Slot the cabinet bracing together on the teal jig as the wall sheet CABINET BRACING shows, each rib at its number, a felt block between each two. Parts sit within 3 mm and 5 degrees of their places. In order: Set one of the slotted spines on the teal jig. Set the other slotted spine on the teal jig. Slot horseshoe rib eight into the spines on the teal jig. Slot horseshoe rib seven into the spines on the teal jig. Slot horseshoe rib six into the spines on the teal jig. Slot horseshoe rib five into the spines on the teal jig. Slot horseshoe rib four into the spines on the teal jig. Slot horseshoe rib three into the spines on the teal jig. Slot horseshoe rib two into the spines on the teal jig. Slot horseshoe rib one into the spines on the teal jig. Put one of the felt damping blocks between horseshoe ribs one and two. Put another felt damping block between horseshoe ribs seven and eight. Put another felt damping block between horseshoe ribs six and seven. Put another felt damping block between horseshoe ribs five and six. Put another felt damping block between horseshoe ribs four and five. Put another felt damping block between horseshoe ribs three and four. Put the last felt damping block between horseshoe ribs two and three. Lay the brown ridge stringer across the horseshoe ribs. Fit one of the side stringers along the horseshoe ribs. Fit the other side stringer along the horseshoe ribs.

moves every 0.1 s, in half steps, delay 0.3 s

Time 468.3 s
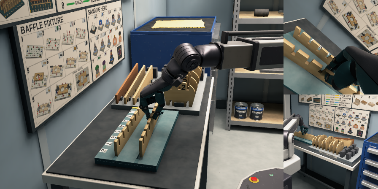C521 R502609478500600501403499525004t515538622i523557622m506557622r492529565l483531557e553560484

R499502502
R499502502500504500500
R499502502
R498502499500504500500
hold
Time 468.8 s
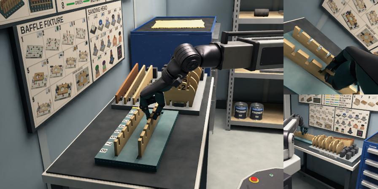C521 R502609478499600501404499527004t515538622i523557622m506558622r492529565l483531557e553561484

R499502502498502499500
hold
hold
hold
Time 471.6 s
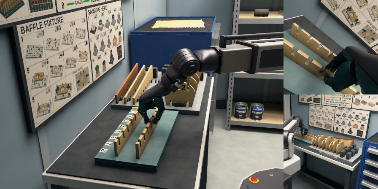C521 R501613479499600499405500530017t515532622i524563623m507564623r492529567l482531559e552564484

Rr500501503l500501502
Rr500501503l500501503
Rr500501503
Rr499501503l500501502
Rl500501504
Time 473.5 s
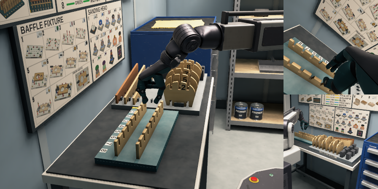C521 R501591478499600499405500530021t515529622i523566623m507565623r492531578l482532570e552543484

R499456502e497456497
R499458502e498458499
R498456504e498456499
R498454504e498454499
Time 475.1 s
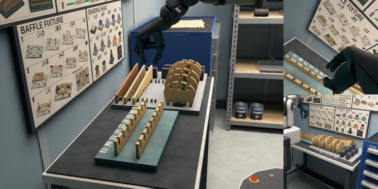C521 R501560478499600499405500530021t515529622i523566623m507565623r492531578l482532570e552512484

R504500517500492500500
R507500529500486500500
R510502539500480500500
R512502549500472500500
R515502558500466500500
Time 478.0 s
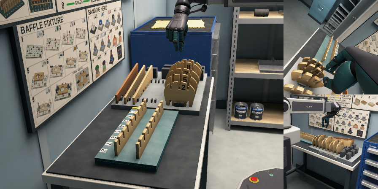C521 R538570561498600499465498406022t515530622i523566623m507566623r492531578l482532570e568520580

R513544521
R505542513501498498500
R503530508
R502518505
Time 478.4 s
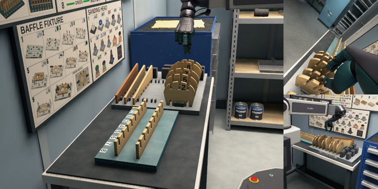C521 R546577571499600499474499403022t515530622i523566623m507566623r492531578l481532570e570527587

R499508502
hold
hold
R499500502
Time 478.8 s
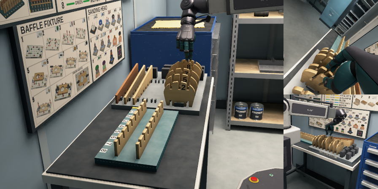C521 R546583573500600499475499403022t515530622i523566623m507566623r492531578l481532570e571531588

hold
R497506503
R497512503503502499500
R498520504
R498524504
R498524504
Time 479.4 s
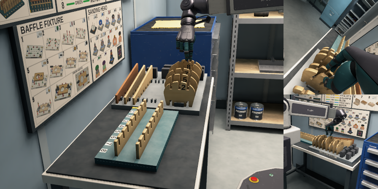C521 R546584573500600500475499403022t515530622i523566623m507566623r492531578l481532570e570531588

R497524501
R497518501
R498510499
R500504500
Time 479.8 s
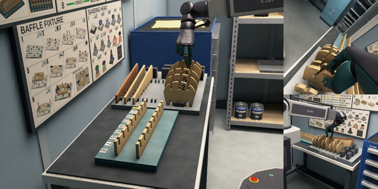C521 R546589574500600500474500403022t515530622i523566623m507566623r492531578l481532570e570536588

hold
hold
R497500501t500502500i500496499m500498500
Rt500505500i500493499m500495500
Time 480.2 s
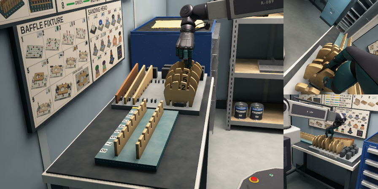C521 R546591574500600500474500403022t515530622i523566623m507566623r492531578l481532570e570537588

hold
Rt500504500m500495500
Rt500504500i500497499m500495500
Ri500496499m500495500
Rt500504500m500495500
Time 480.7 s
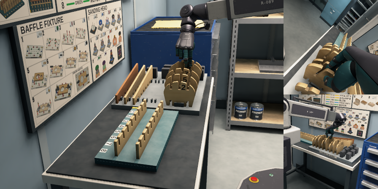C521 R546591574500600500474500403012t515534622i523559622m507562623r492531578l482532570e570537588

Rt500499500i500506501
Rt501508497i499503501m499497498r500500498l501500499
Rt502516493i499498499m499493496r500499496l501499496
Rt503522490i499491498m499490495r500499496l502499496
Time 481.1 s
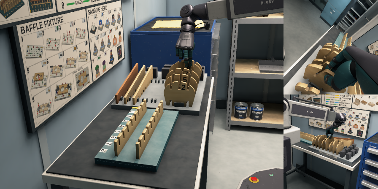C521 R546591574500600500474500403007t515536623i524557622m507557623r492531578l481532570e570537588

Rt502518492m499488494r500499496l502499496
Rt502518492r500499496l502500496
Rr500499496l501499496
Rr500499496l501499496
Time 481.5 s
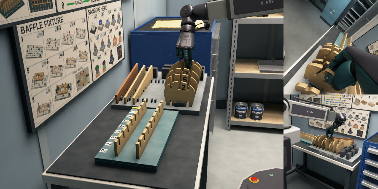C521 R546591574500600500474500403004t515539621i523558622m506558623r492530575l483531566e570537588

Rr500499496l500499496
Rr500499496
Rr500499496l500500498
Rr500500496l500501498
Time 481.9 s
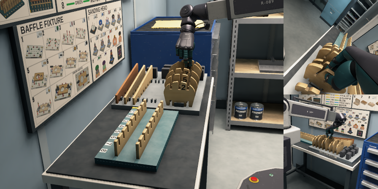C521 R546591574500600500474500403004t515538621i523558622m506557623r492529571l484530561e570537588

hold
R499494502
R497486501m500488494r500500497
R498474499
R500466500
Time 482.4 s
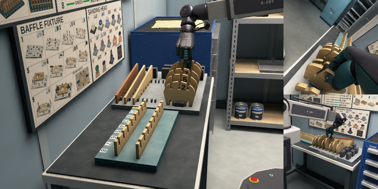C521 R546591574500600500474500403004t515538621i523558622m506557623r492529566l483531557e570537588

R500456500
R497446501
R496432498
R494422498
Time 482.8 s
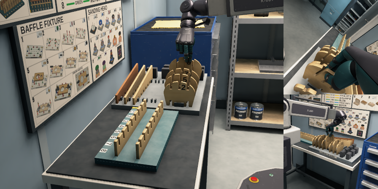C521 R546583574500600501474500403004t515538621i523558622m507557623r492528565l483531557e570530588

R498412499
R501428503
R501466503
hold
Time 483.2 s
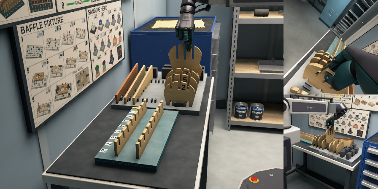C521 R546566573500600501474501403004t515538621i523558622m507557623r492528565l483531557e570516588

hold
hold
hold
R498500499
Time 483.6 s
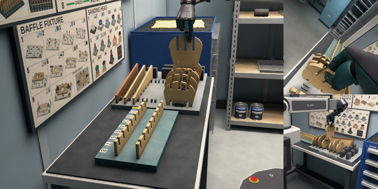C521 R546562574500600500474500403004t515538621i523558622m507557623r492528565l483531557e570513588

hold
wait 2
R489500500
R478502501
R464506504
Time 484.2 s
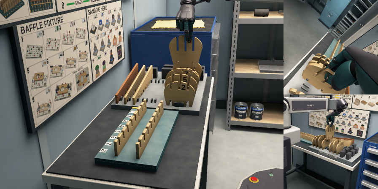C521 R546562573500600500474500403004t515538621i523558622m507557623r492528565l483531557e570513588

R451508508t502517493
R433512509
R420514510
R411514510
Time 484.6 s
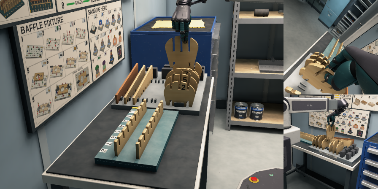C521 R539563574500600500474500403004t515538621i523558622m507557623r492528565l483531557e563514589

R408514507
R419512487
R436508462
R456502436
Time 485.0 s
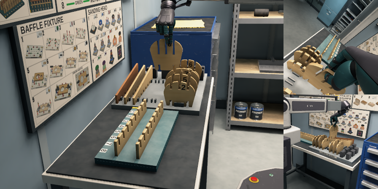C521 R520566576501600500474500403004t515538621i523558622m507557623r492528565l483531557e545516592

R470498418
R478498408
R478498402
R478498402
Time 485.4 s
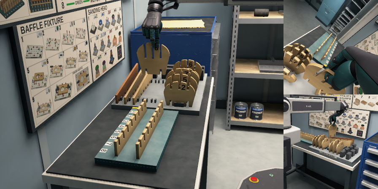C521 R509567563501600501474501403004t515538621i523558622m507557623r492528565l483531557e535517581

R478498402
R477500401
R475502405
R477502406
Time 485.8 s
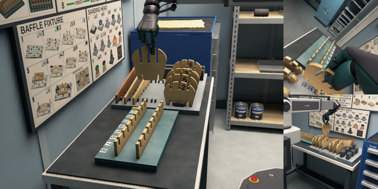C521 R504567541500600501474501403004t515538621i523558622m507557623r492528565l483531557e532517562

R480500405
R482498403
R482498399497498503500
R483498402
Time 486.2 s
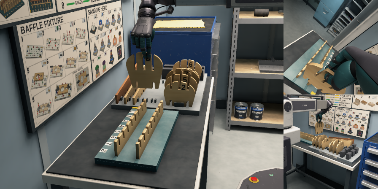C521 R499567519500600501474501403004t515538621i523558622m507557623r492528565l483531557e527517544

R482500403
R483502402
R483502402
R483502406498500504500
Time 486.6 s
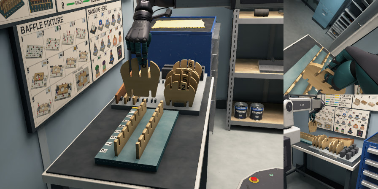C521 R496567497500600500475500403004t515538621i523558622m507557623r492528564l483531557e524517525

R484502409
R487502412
R486502414497498501500
R487500417t500517493
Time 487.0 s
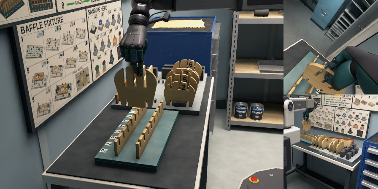C521 R492568474498600500475500403004t515538621i523558622m507557623r492528564l483531557e521518506

R490498426
R491502440
R490506452
R491514466
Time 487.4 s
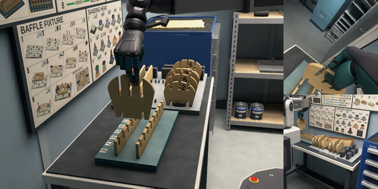C521 R490568456498600500476499403004t515538621i523558622m507557623r492528564l483531557e518518490

R493522475499500502500
R494524484
R494520489
R495516491
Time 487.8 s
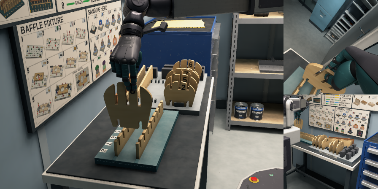C521 R488572447498600500476499403004t515538621i523558622m507557623r492528564l483531557e516521483

R498510495
R500504500
hold
hold
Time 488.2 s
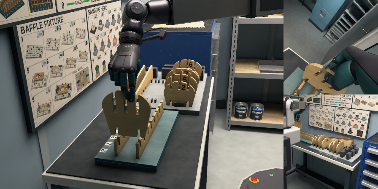C521 R487576444498600499476499403004t515538621i523558622m507557623r492528564l483531557e515525481

hold
hold
hold
R501496503
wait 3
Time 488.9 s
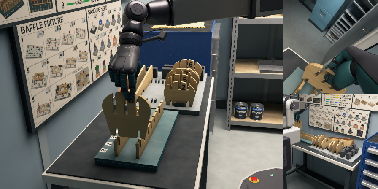C521 R487576444497600499476499403004t515538621i523558622m507557623r492528564l483531557e515525481

R497504503499500502500
R497510503
R499514502
R501514503
R501514503
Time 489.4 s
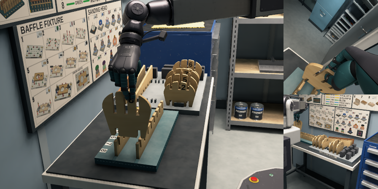C521 R487577444497600499476498403004t515538621i523558622m507557623r492528564l483531557e515526481

R500514500
R500516500
R500516500
R501514503
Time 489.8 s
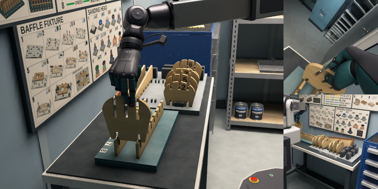C521 R487580445497600499476498403004t515538621i523558622m507557623r492528564l483531557e515529481

R501514503t502516493m498487493
R499512502
R497510501
R499510502
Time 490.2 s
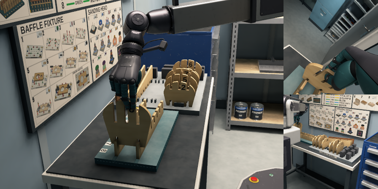C521 R487584444497600499476498403004t515538621i523558622m507557623r492528564l483531557e515532481

R499512502
R498516499
R498516499
R499512502t501518493m501490495
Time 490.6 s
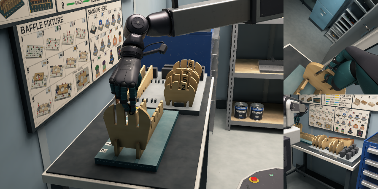C521 R487585444497600499476498403004t515538621i523558622m505555622r492528564l483531557e515533481

hold
hold
hold
R500502500i499494498m499492496
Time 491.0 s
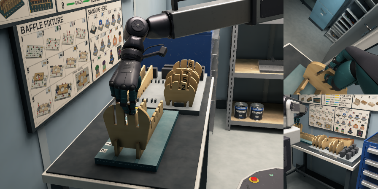C521 R487587444496600499476498403003t515538621i523557622m506554621r492528564l483531557e515535480

R502498501500498500500
R503496503501492503500
R504496506502488505500
R502498505500490504500
R501498503
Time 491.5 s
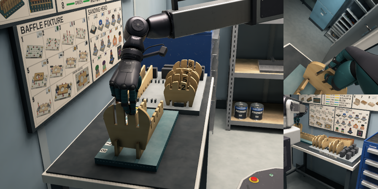C521 R487587444496600499477498403003t515538621i523557622m506555621r492528564l483531557e515534480

hold
Rt500516493i498493498
hold
hold
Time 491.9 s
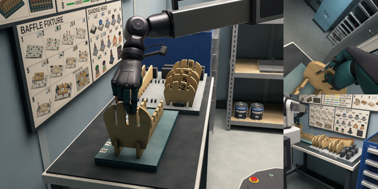C521 R488586444494600499483498401003t515539621i524558622m506555622r492528564l483531557e515534481

R501496503501498503500
R503494503502498505500
hold
hold
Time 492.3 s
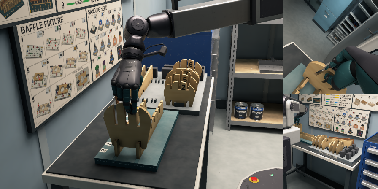C521 R488586444493600500483498401003t515539621i523558622m506555622r492528564l483531557e516534481

Rt499516493m500491496
hold
hold
R499500502
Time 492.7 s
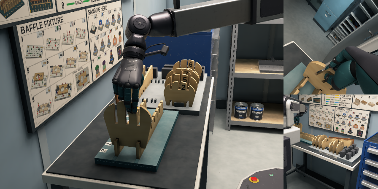C521 R488586445491600500484499401003t515539621i523558622m506555622r492528564l483531557e517533481

R499502502
R499506502
R499506502
R499504502
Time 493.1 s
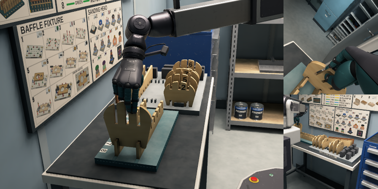C521 R488586445491600500484499401003t515539621i523558622m506555622r492528564l483531557e517534481

R499504502
R499506502
R499504502
hold
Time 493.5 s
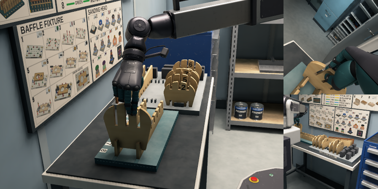C521 R488588445491600500484499401003t515539621i523558622m506555622r492528564l483531557e516535481

hold
R498504504
R498510504t498516493m499492496
R499512502
R501512503
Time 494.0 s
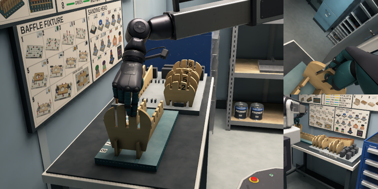C521 R488588445491600500484499401003t515539621i523558622m506555622r492528564l483531557e516536481

R501512503
R502512501
R500510500
R499506502
